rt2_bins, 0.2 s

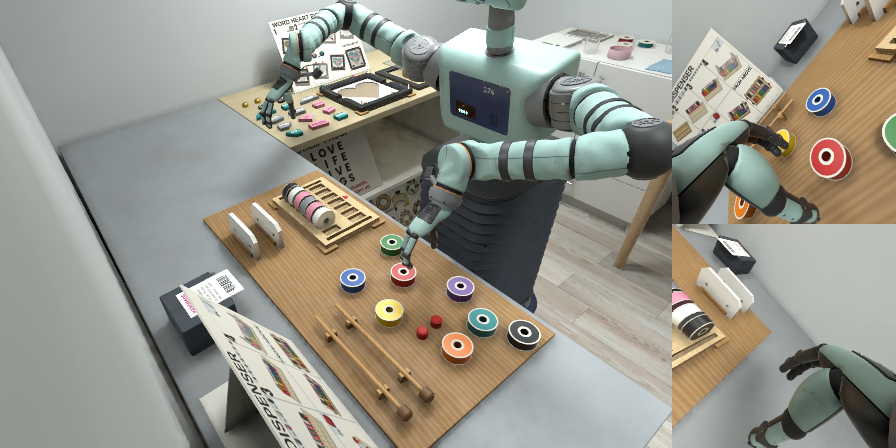R 492 -383 182, 0 0 -100, 100 0 0, 68, tips 13 -1 105, 20 80 105, 6 79 105. L 519 205 93, -1 6 -100, -100 -5 1, 67, tips 12 1 105, 20 -79 106, 6 -79 105. Base. Camera 1026 654 704, -44 -65 -62, -80 59 -6

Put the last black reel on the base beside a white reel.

0 128 128 128 128 128 128 41 128 128 128 128 128 128 128 128 128 122 162 127 157 129 130 42 128 128 128 128 128 128 128 128 128 128 128 128
